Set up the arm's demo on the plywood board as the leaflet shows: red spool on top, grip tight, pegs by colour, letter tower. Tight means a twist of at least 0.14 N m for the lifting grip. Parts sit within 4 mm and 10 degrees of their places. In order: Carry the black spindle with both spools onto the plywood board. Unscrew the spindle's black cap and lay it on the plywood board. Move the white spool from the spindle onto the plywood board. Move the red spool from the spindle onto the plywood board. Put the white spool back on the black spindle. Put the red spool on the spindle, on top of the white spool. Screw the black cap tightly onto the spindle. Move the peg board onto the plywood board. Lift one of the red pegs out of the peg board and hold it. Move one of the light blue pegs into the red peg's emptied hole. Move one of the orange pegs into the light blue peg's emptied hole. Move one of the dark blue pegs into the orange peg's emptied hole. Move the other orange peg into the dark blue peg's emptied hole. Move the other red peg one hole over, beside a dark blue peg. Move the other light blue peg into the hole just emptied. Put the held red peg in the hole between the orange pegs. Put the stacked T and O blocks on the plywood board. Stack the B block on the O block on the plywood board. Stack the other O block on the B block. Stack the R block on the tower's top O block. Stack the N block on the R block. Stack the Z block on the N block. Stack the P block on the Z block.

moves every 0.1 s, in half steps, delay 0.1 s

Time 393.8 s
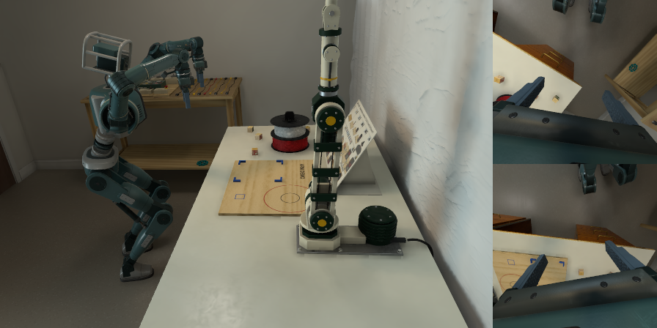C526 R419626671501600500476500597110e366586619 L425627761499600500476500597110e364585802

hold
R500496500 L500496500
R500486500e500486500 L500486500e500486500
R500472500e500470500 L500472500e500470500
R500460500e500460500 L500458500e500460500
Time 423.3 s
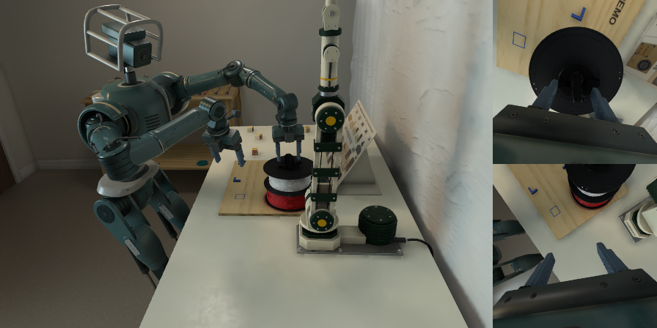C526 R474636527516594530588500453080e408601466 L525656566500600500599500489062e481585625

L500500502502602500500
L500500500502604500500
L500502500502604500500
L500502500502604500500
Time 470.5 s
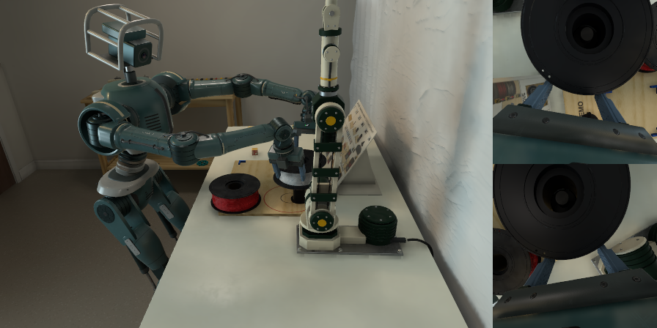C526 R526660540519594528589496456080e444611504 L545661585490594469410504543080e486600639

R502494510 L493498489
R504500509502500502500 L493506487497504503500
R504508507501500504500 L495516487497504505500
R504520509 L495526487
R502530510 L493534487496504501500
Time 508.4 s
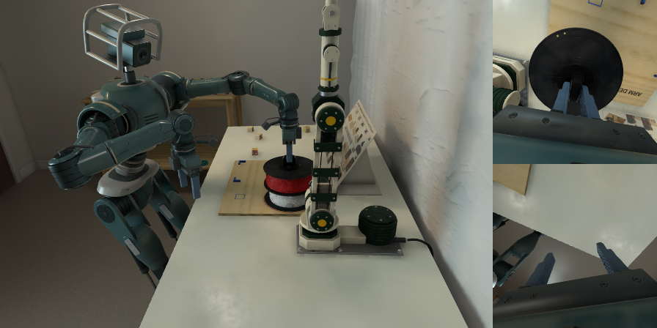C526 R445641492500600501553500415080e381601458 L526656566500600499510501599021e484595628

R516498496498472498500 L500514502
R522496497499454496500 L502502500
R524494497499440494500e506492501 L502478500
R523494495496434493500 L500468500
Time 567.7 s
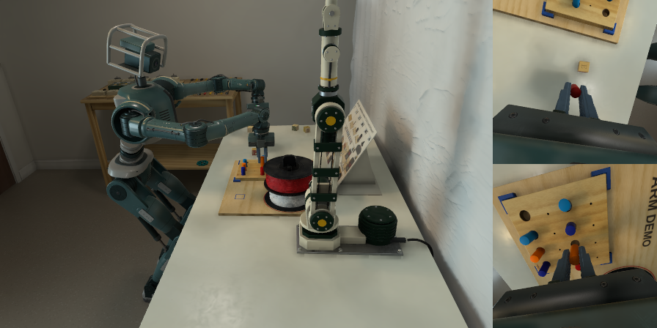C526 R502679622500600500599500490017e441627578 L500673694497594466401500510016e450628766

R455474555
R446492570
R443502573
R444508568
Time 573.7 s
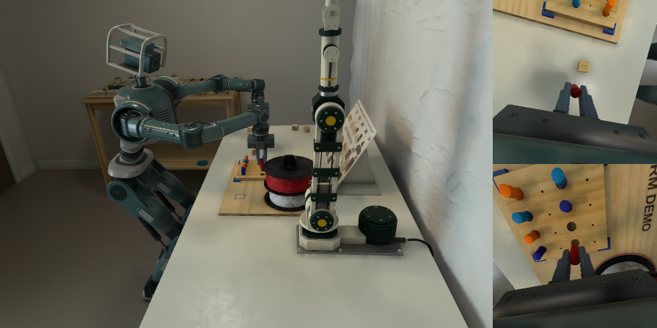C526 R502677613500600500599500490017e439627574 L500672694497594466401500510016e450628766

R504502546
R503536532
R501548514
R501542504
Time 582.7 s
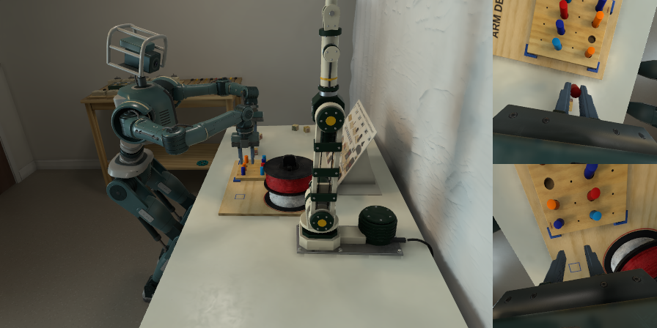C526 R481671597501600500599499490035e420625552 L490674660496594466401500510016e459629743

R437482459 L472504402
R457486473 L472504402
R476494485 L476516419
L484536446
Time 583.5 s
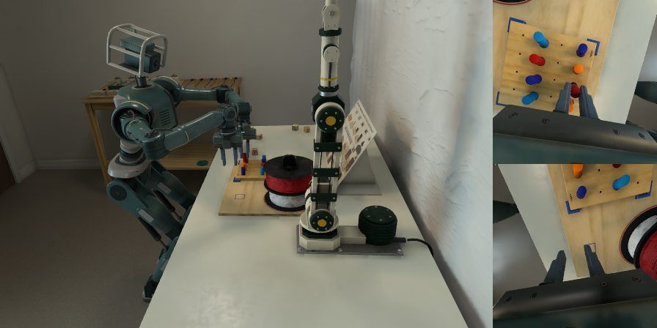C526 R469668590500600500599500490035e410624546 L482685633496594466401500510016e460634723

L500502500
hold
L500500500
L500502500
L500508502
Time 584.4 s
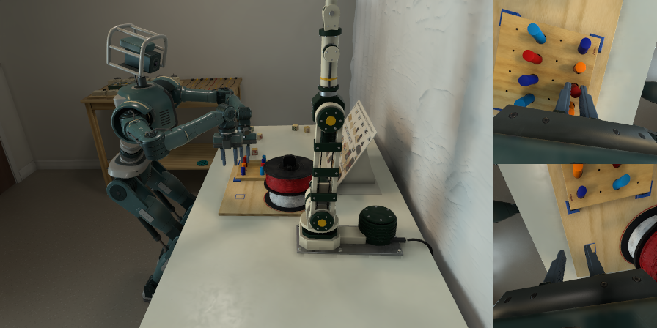C526 R469668590500600500599500490035e410624546 L482690633497594466401500510016e460636723

L502510500
hold
hold
R500500500500500500520 L500504500500500500520
hold
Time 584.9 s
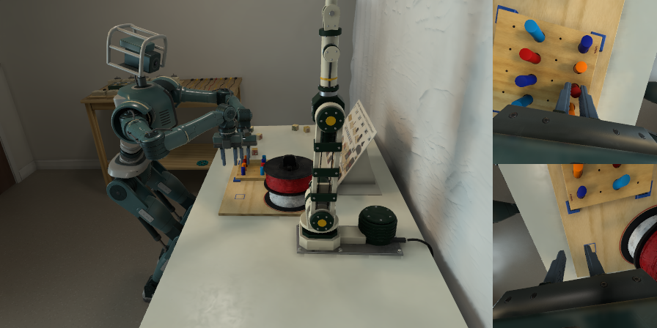C526 R469668590500600500599500490035e410624546 L482691633496594466401500510016e460636723

hold
hold
hold
hold
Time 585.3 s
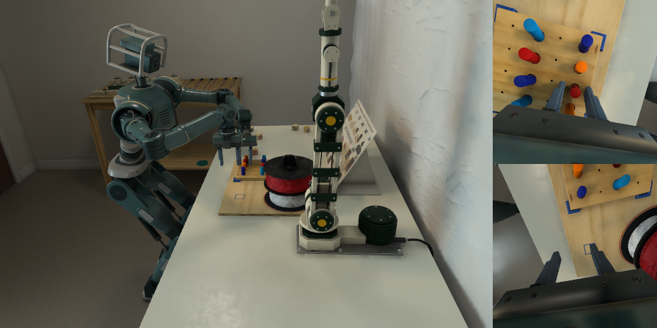C526 R469668590500600500599500490055e410624546 L482691633496594466401500510036e460636723

R502500498502502500500 L500496500
R503496487505512497500 L500480500
R504490470509524494500 L500462502
R506484454514538489500e454496478 L501454504
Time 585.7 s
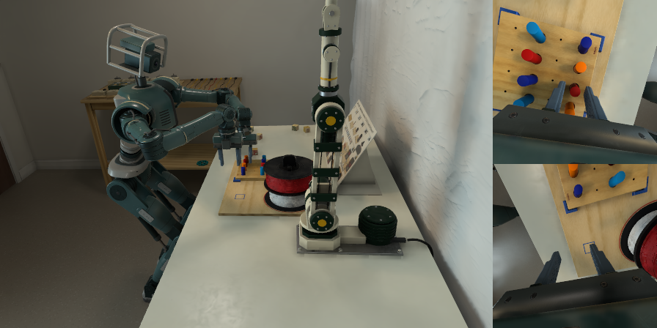C526 R470667586503600504598498481055e407625544 L482687633497594466401500510036e460634723

R511482440519550485500e438496473 L501452514
R513478429523556483500 L507454539
R514476425524558480500 L511458567
R513474423524560480500 L516456589
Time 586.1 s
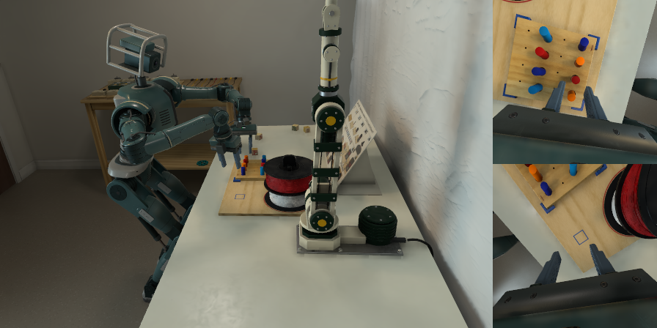C526 R473661569523596517577493437055e393624538 L484675644497594466401500510036e460629731

R513474423522562481500 L517454601
R513474423523560483500 L517454603
R514474419522560481500 L520454604e478476585
R516474418515560476500 L520454604
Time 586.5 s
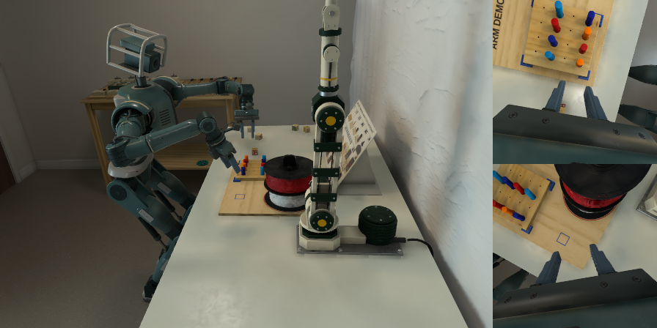C526 R475656554541589518545497411055e381625536 L488666664497594465401500510036e457625750

R516474416506560474500 L517454603
R513474413500560471500 L517454603
R513472411495560470500 L519454600
R512470409493560471500 L516460589
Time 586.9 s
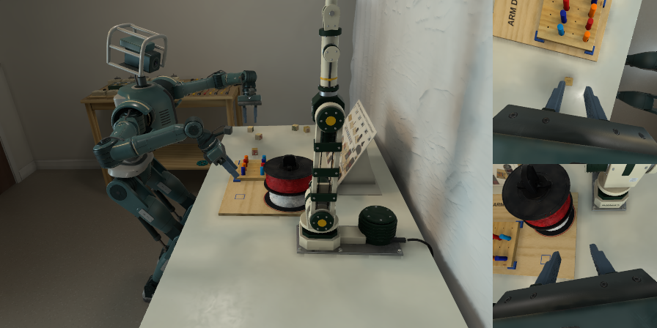C526 R478650534563578495499494400055e371625535 L492656687497594465401500510036e450622765

R510472409491560471500 L513468573
R510472409491560469500 L509478549
R508470410491560469500 L507488529
R505472415494558473500 L503494514
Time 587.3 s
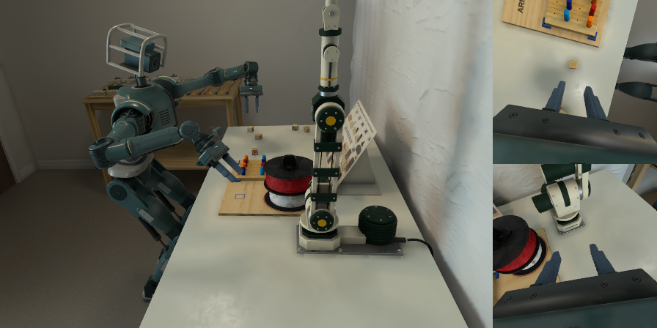C526 R480643514568561460454494411055e370625535 L494651699497594466401500510036e447620771

R504476427494550475500
R502482446494536481500
R501490467495524489500
R498494484
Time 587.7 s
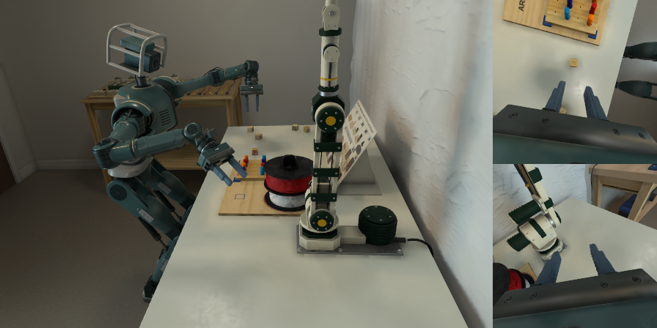C526 R481639502561550439430500429055e373625535 L494650699496594466401500510036e447620771

hold
R500500500
R500502500500500500500
hold
R500500500
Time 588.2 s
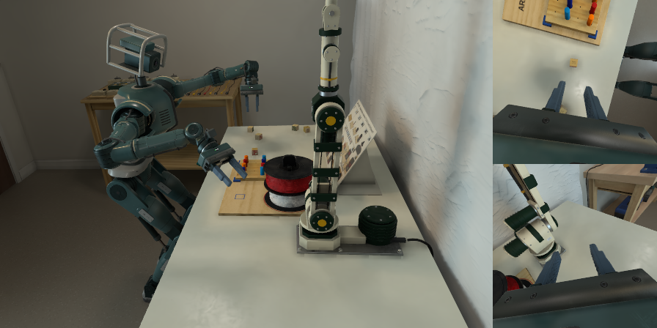C526 R480639501561550439429500429055e373625535 L494650699496594466401500510036e447620771

B500502502
B500505506
B500509511
B500512515
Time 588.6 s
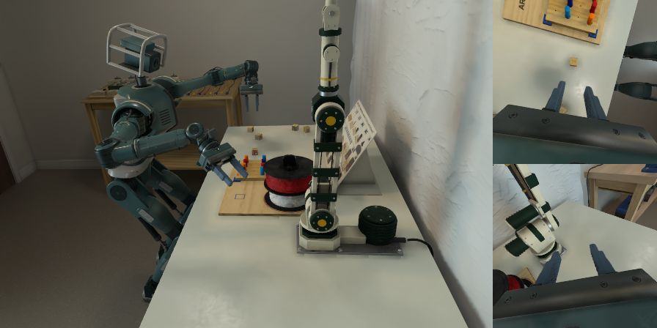C526 R484639505562550440431500428055e376625538 L494650704497594466400500508036e445620774

B499515519
B499519523
B499522526
B499524530
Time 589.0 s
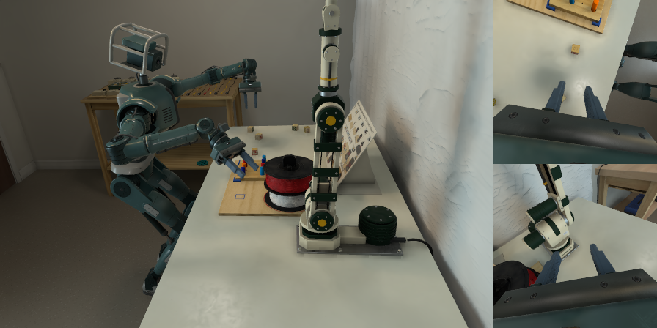C526 R493639519566550444435500424055e385625547 L492650718499594466400500503036e438620787

B499527534
B499530536
B498532538
B498533541
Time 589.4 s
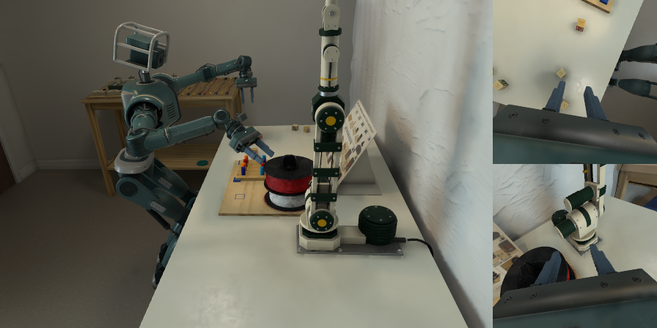C526 R511639550572550452445500417055e399625563 L486650747503594466400500491036e426620808

B498535544
B498536545
B498537545
B498538546
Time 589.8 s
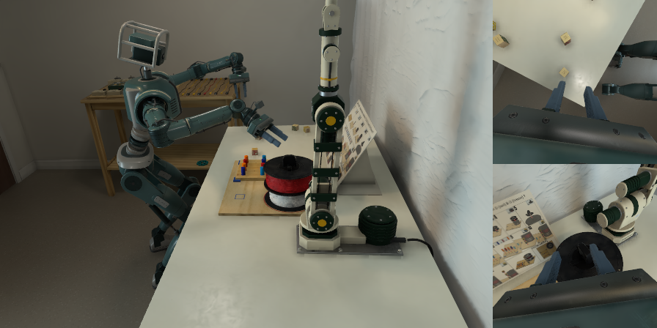C526 R525639583577550461455500411055e414625584 L476650775507594466402500479036e407620831

R500500500 B498539547
B498538548
B498538547
B498537546
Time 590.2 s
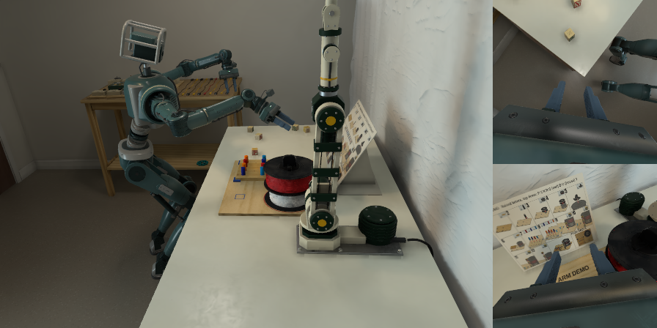C526 R537639624582550473469500405055e427625610 L460650807512594468406500465036e383620852

B498536544
B498535543
B498533541
B498531538
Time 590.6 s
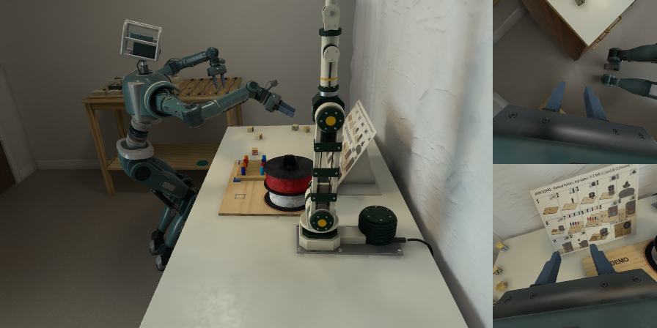C526 R542639664585550484482500402055e435625634 L441650835516594470412500452036e359620869

B498529535
B499526532
B499523529
B499520525
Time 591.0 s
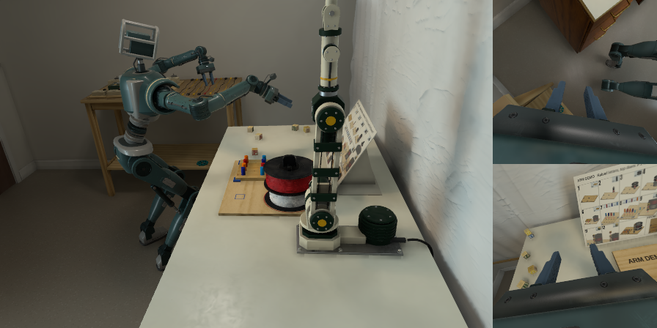C526 R542639695586550493492500400055e438625653 L424650854520594472418500443036e340620879

B500518522
B500515518
B500512514
B500508509
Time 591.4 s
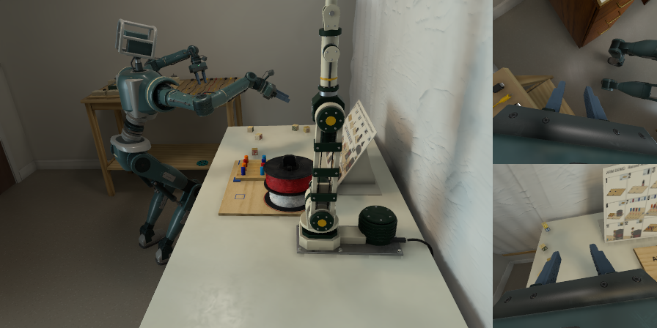C526 R540639714587550499499500400055e440625664 L412651865521594473421500438036e328620884

B500504505
B501501502
B508501500
B518503500
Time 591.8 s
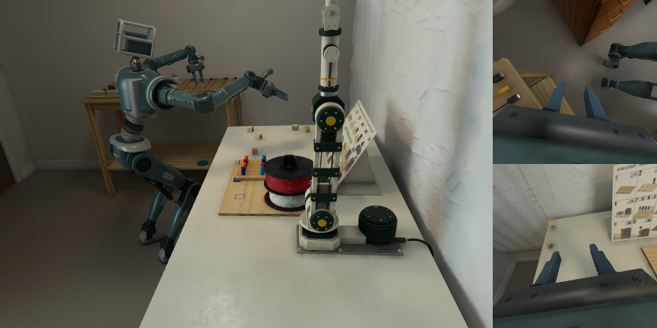C526 R540639717587550500500500400055e441625667 L410650867522594473422500437036e327620885

B528506500
B537508500
B545509499
B551510499
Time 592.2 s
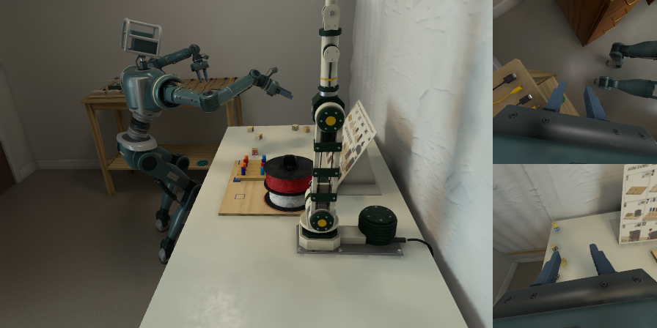C526 R549639728587550500500500400055e451625679 L419650878522594473422500437036e337620898

B556511500
B561512500
B564512500
B565513500
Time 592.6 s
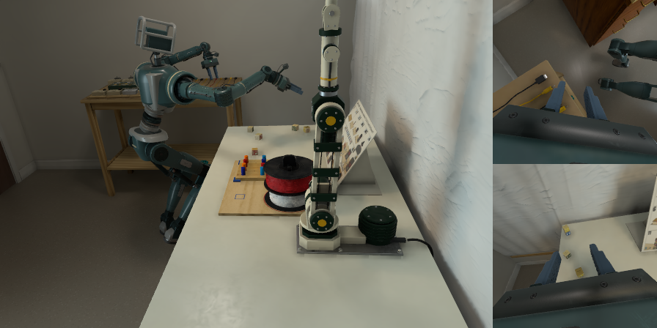C526 R566639748587550500500500400055e468625700 L436650898522594473422500437036e355620919

B565513500
B563512499
B560512499
B556511500
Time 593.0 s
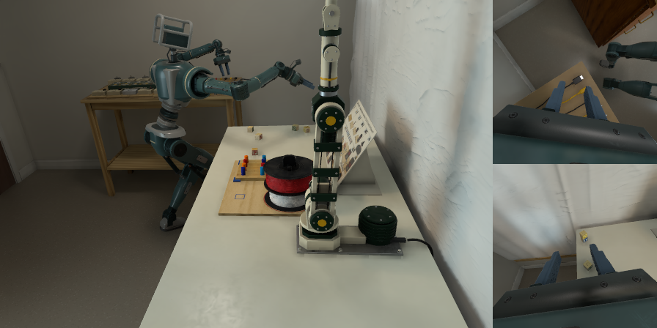C526 R585639770587550499500500400055e487625722 L455650921521594473422500437036e374620941

B550510500
B543508500
B535507499
B526505500
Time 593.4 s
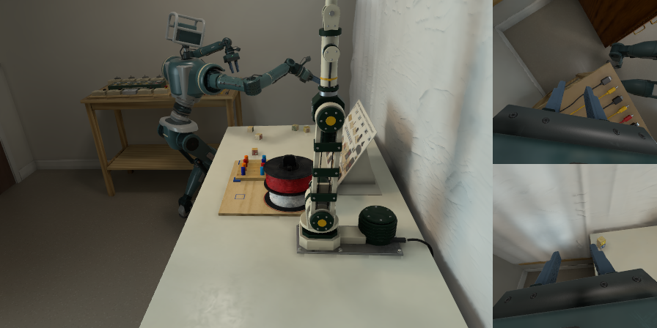C526 R600639788587550499499500400055e500625737 L471651938521594473422500438036e387620956

B516503500
B507501500
hold
hold
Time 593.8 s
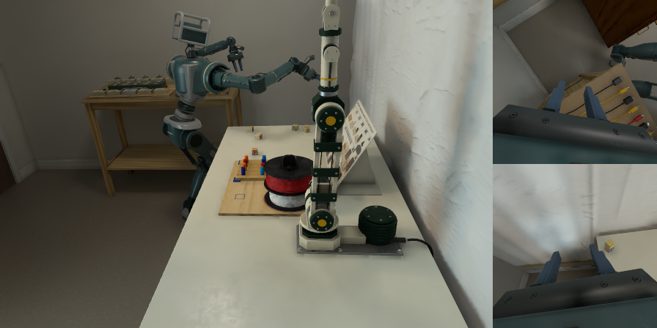C526 R603639791587550499499500400055e503625740 L473650942521594473422500438036e390620960

hold
hold
R512514489
R525528474
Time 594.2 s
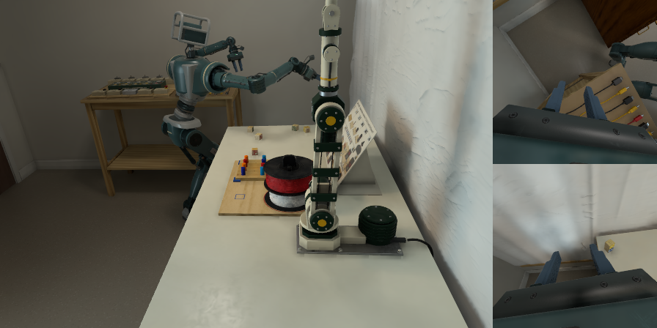C526 R603640790587550499499500400055e502626740 L473650942521594473422500437036e390620959

R540546458
R551562445
R560570437
R565574432
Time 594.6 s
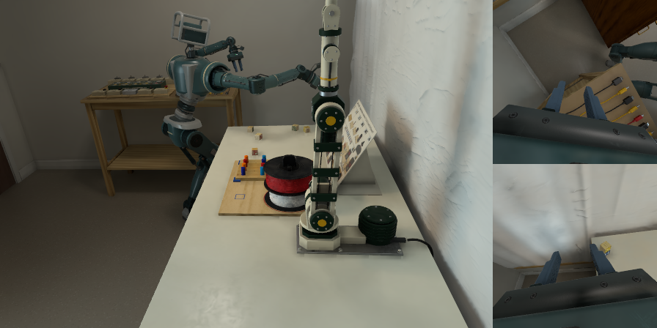C526 R614653779587550499499500400055e503627741 L473650942521594473422500437036e390620959

R566576432
R563576432500500500500
R558568438
R552560447500500500500
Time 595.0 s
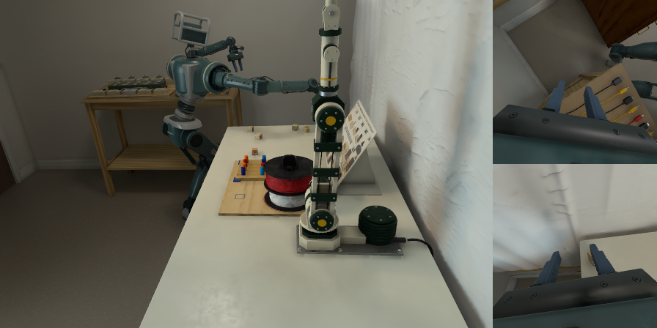C526 R628669764587550499499500400055e509631748 L473650942521594473422500437036e390620959

R537542463
R523526476500500500500
R509512488
hold
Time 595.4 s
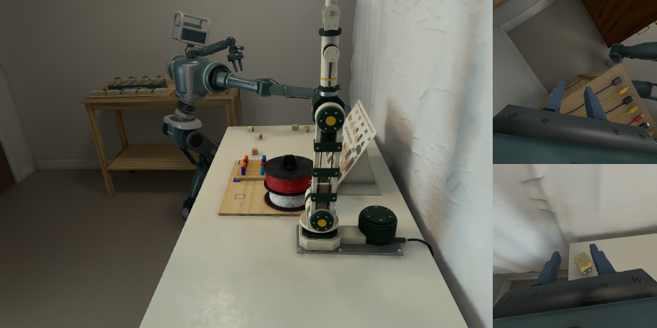C526 R634675758587550499499500400055e513635755 L473650942521594473422500437036e390620959

hold
hold
R502518498500502500500
R503536493500504500500
R501548494
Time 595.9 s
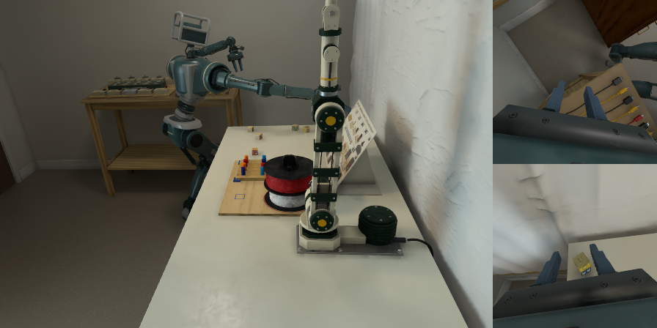C526 R634679757587550498498500400055e513636756 L473650942521594473422500437036e390620959

R499554496
R500556500
R500556500
R500544500
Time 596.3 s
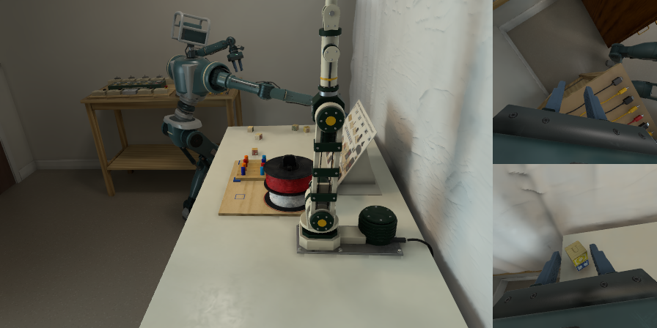C526 R634691757587550498497500400055e515642761 L473650942521594473422500437036e390620959

R500532500
R500518500500500502500
hold
hold
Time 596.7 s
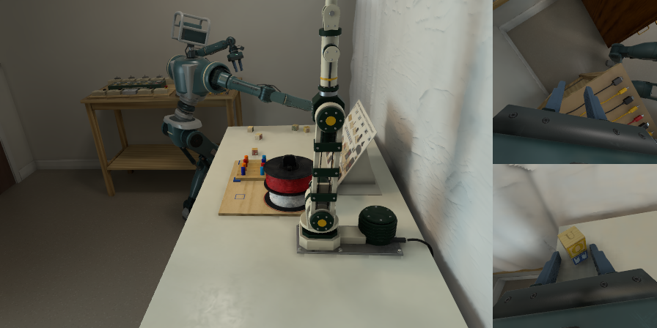C526 R634696757586550498497500400055e515646765 L473650942521594473422500437036e390620959

hold
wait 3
R500498498
hold
hold
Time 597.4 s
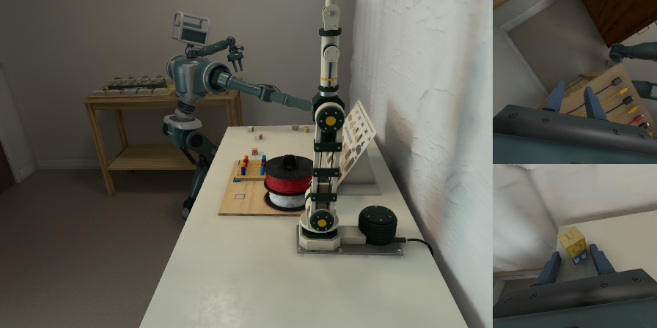C526 R634695756586550498497500400055e515645764 L473650942521594473422500437036e390620959

hold
R500500500500500500460
R500500500500500500460
R500500500500500500460
R500500500500500500460
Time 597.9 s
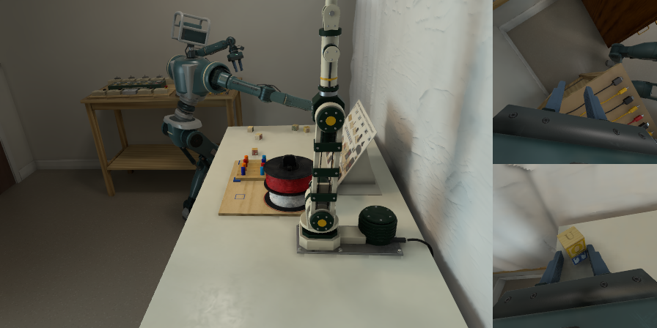C526 R634695756586550498497500400031e515645764 L473650942521594473422500437036e390620959

hold
hold
R500490500
R500472500
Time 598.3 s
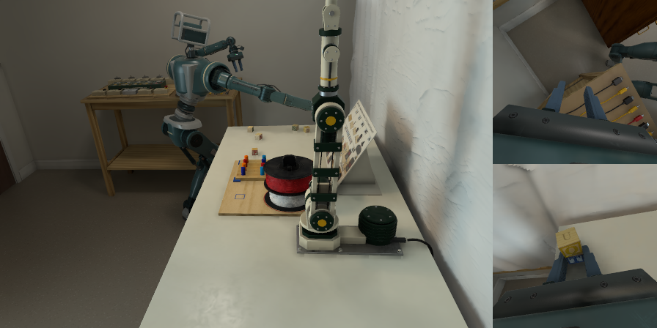C526 R634695756586551498497500400029e515645764 L473650942521594473422500437036e390620959

R498456500500498498500
R492448502500494500500
R481444506500482502500
R468434513502466500500
